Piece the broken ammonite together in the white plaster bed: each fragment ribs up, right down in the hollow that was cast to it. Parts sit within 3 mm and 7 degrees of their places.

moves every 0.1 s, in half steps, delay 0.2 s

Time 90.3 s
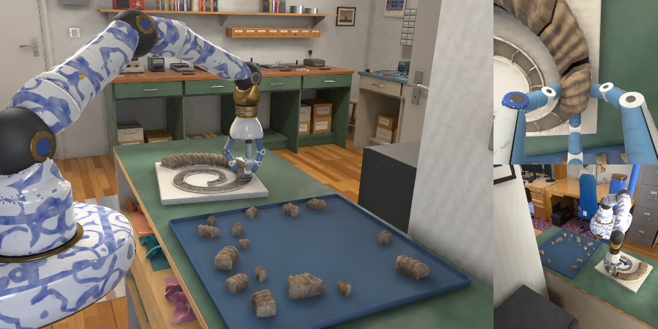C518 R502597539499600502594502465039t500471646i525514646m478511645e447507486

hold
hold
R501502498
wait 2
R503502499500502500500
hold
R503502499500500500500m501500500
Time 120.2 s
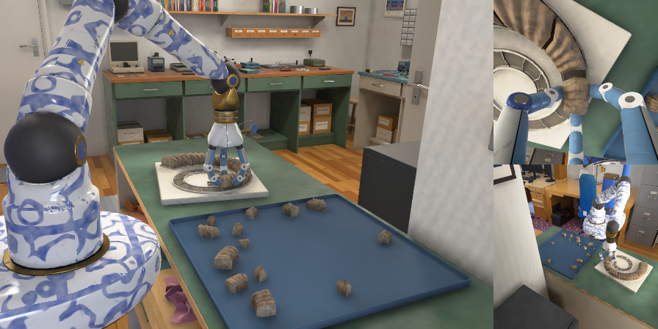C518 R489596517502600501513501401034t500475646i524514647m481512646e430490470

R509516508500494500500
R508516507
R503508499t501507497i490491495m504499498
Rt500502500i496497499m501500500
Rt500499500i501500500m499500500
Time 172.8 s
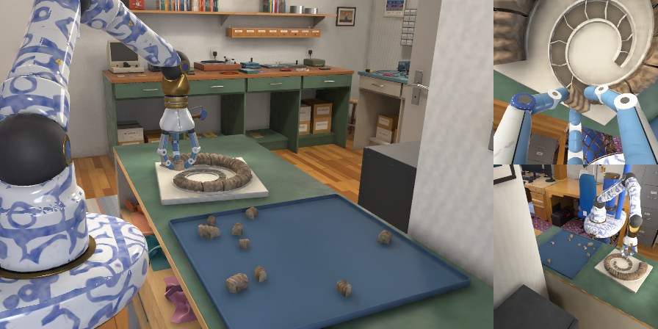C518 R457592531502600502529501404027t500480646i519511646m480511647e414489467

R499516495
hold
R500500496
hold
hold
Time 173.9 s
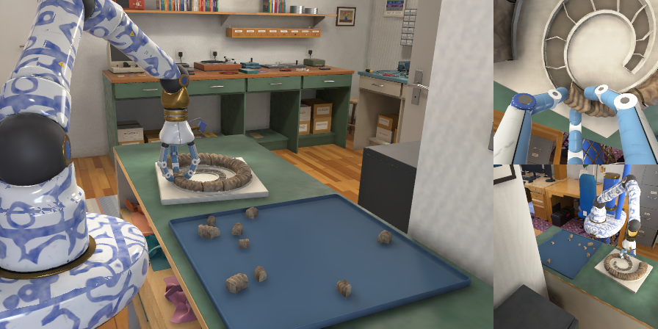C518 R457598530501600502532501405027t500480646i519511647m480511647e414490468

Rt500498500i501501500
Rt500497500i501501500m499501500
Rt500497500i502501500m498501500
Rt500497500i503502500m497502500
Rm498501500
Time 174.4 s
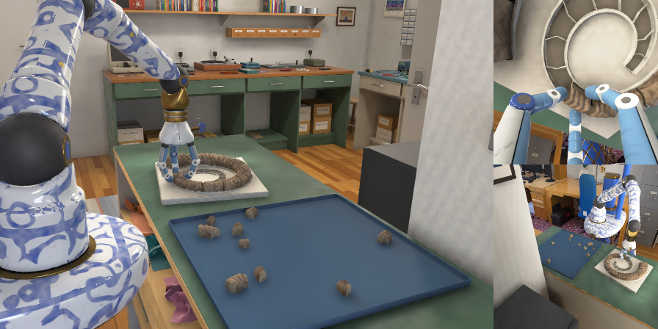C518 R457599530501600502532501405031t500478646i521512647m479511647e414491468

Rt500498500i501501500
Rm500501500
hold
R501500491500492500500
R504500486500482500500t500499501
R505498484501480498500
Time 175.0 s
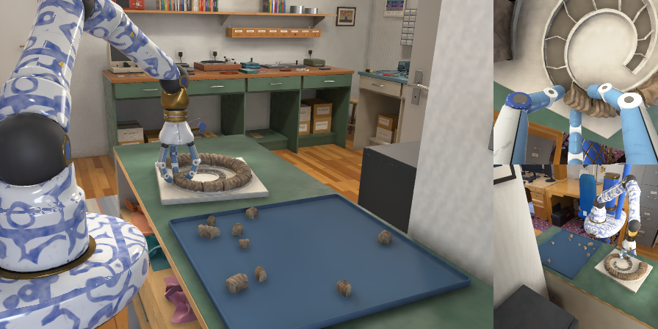C518 R457599530501600502532501405037t500474646i523514647m477513647e414491468

R505498484501482498500
R503500488500488500500
hold
R498500496500502500500t500502499
R497498498500506500500
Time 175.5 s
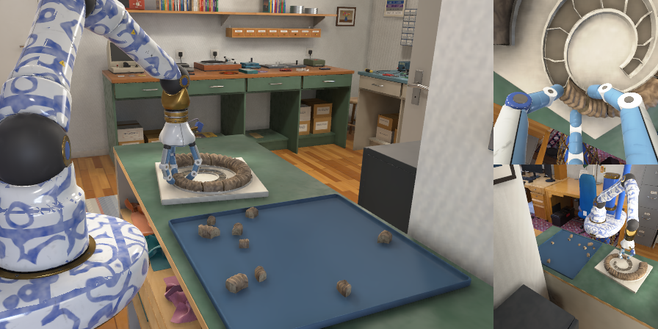C518 R458598528501600502547501411039t500472648i523514647m477513647e416489467

R497488498500508500500
R498478496
R499470497501502498500
R499468497501502498500
R499480497
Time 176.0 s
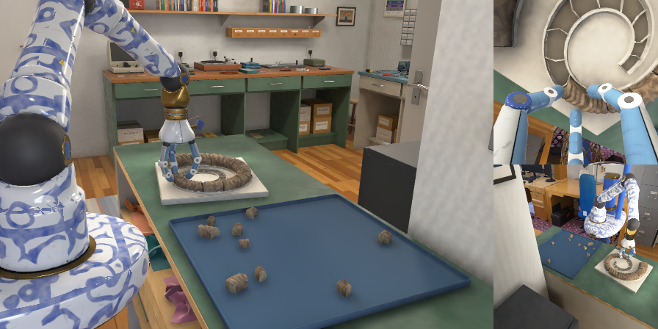C518 R457596528501600502543501410037t500473647i523514647m477513647e415488466

hold
hold
hold
R530492480500502500500t500497500i502501500m498501500e515530530
R559486470500504500500t500492500i507504500m493504500e528528528
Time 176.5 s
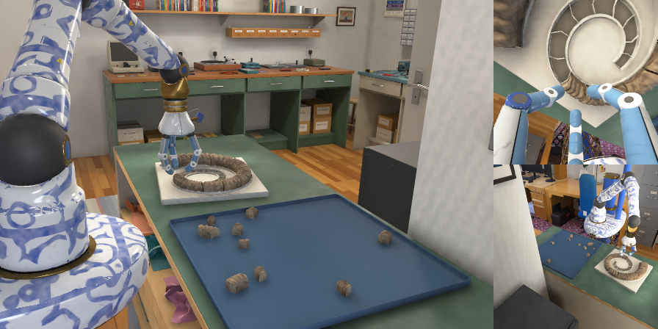C518 R458592528502600502542501409037t500474647i523514647m477513647e415486464

R551494472502504501500t500486500i511506500m489507500
R529506482t500483500i515508500m486508500
R511506490t500485500i514508500m486508500
hold
hold
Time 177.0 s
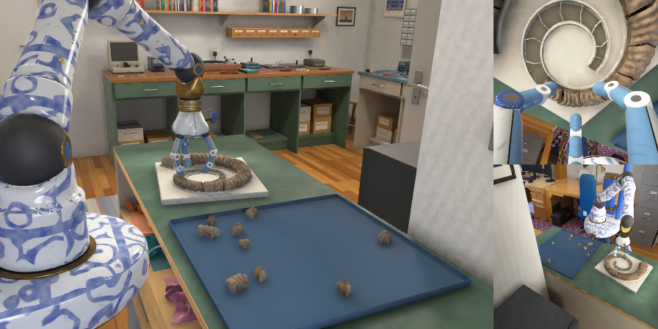C518 R467591524501600503540502408061t500461647i533519647m467519647e419486464

Rt500498500
R497500498500502500500t500503500i497498500m503498500
R481496510500508500500t500505500i496498500
R466492522501512498500m504498500
R470498520501508498500t500501500
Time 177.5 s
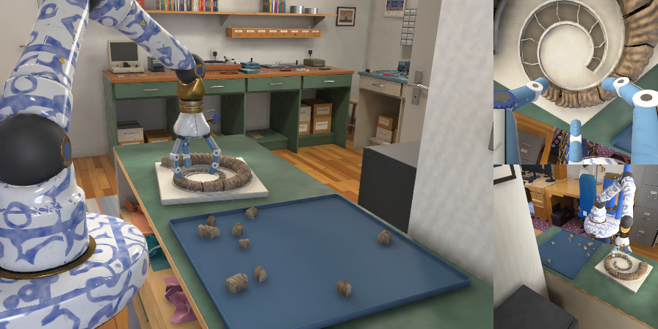C518 R467591524501600502539502408078t500453647i541524647m459524647e418486464

R482504508500504500500t500505500i494496499m507496499
R493504500t500502500i498499500m502499500
R497502498500502500500t500503499i496498499m504498499
Rt500499500i501500500m499501500
hold
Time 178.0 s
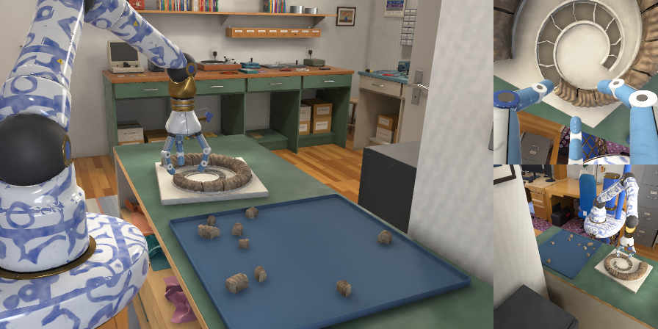C518 R462591528501600502534501406066t500458647i536521646m465520647e416487465

Rt500499500
R500502493m499500500
R501508491
R500520493
R500532496
R500530496
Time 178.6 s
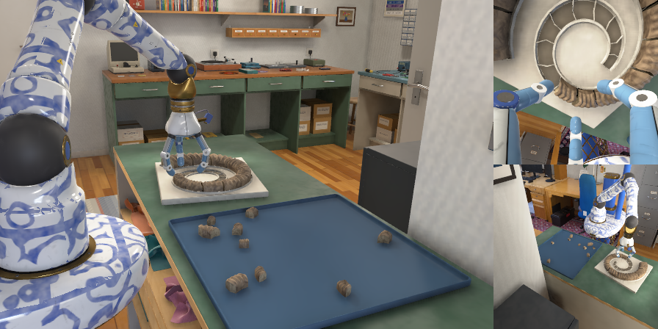C518 R462593527501600502533501406067t500458646i536520646m464521647e416488466

R500522496
hold
R503502499
R503498502
R503500502
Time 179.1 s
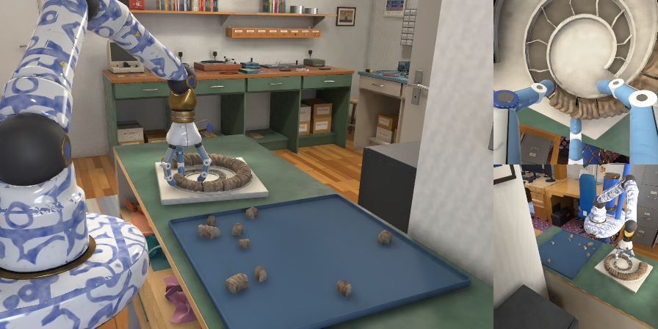C518 R462599527501600502533501406068t500458646i536520646m464521647e417490468

R503500499
hold
R499496495
R495490493
R495482493
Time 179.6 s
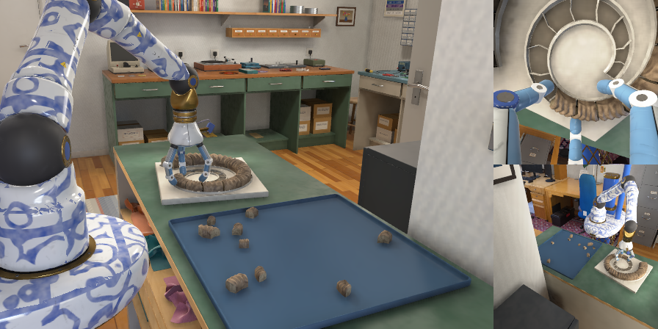C518 R463598528501600502533501406068t500458646i536520646m463521647e417491469

R494476494
R496472495
R499472497
R500480496
hold
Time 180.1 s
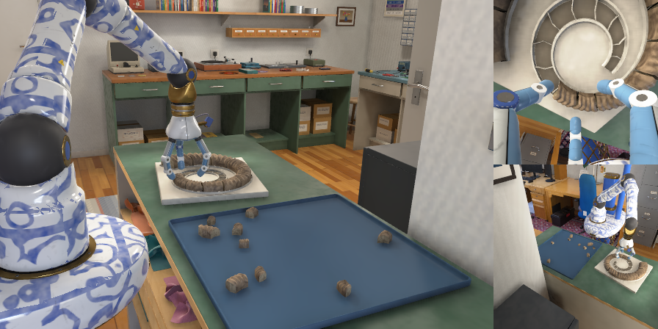C518 R462593527501600502533501406068t500458646i536520646m463521647e416488466

hold
R499500497
R500498496t500502500i498499500m503499500
R502482492t500508500i493496500m507496500
R506468482t500512500i490494500m511494500
R511476465501502498500t500511500i490494500m511494500
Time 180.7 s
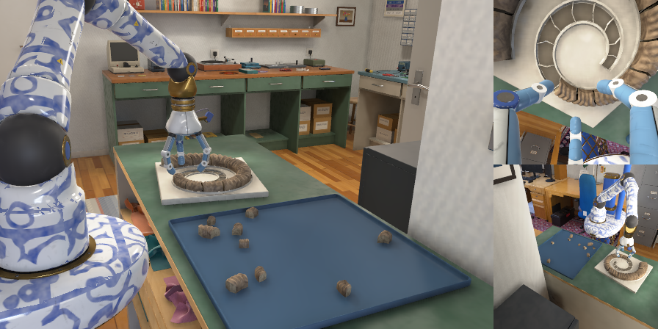C518 R462591527501600502533501406066t500459646i536520646m464521647e416487465

R516494445501504498500t500501500i497499500m503498500
R523498425500504500500t500505499i493496498m507496498
R527496409500504500500t500503500i497499500m502499500
R530496397500506500500i496498499m505497499
R529494390498508499500t500500501i500500501m500500501e509490484
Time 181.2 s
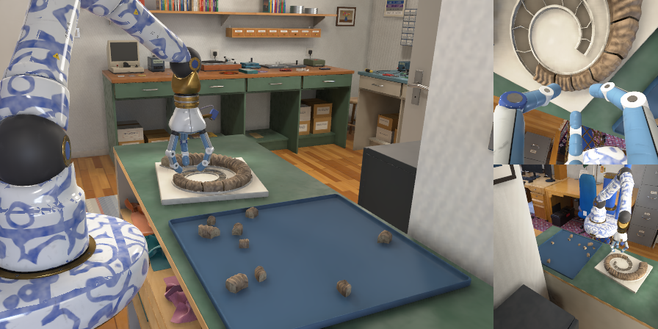C518 R467587514502600503531502405042t500470646i525514646m476514646e417481458

R532498389498508499500t500501500i499499500m502499500e510492487
R532502389498506499500i501500501m499501501e515494490
R535500388498506499500t500501500
R531500391498506499500
R531516400498506499500
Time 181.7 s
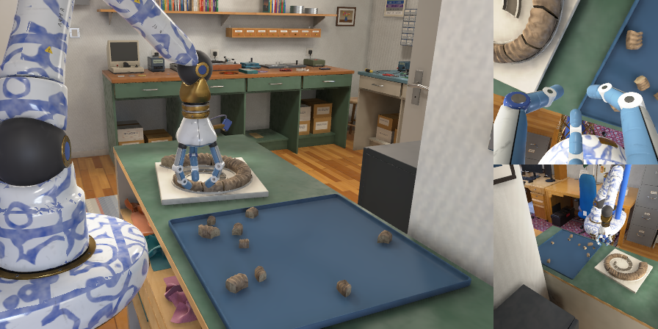C518 R476586482502600503524502403038t500473646i524513647m477513647e423470441

R529530410498506499500m499500500
R524534431
R518530446498502499500
R510524462
R504520477500502500500
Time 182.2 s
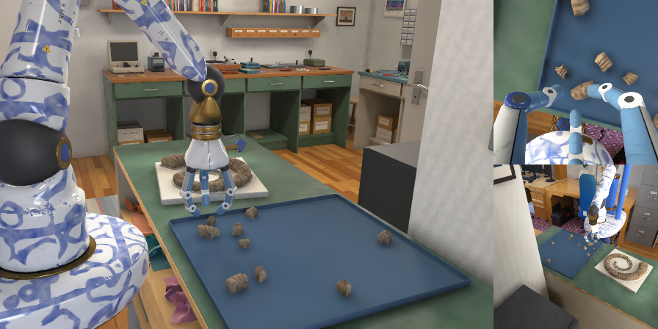C518 R482592463502600502520502402038t500473647i524513647m476514647e428469437

R503512488500502500500
hold
hold
R500512496500502500500
R503522495500504500500
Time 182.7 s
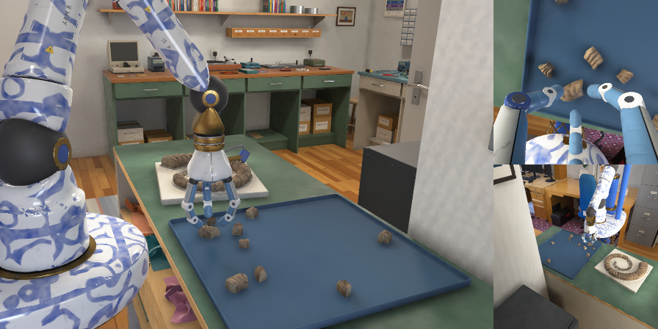C518 R484596459502600502519501402038t500473647i524513647m476514647e431470438

R501526494
R500524493
R500520493
R499514497
hold
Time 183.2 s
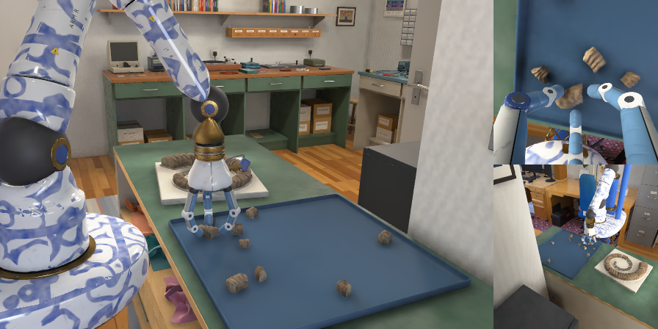C518 R484601458502600501518501402039t500473647i524513647m476514647e435472442

hold
R500502496t500503500i497499500m503498500
Rt500505500i495498500m505497500
hold
Rt500505500i495497500m505497500
Rt500505500i495497500m505497500
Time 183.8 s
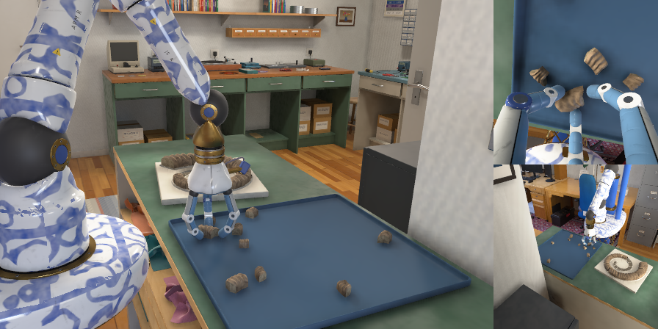C518 R484602459502600502518501402032t500476647i521512647m479512647e435473443

Rt500499500i495497500m501499499
Rt500499500i495497500
Rt500504499i498498499m505497498
Rt500509497i496497497m509494497
Rt500510497i496497497m509494497
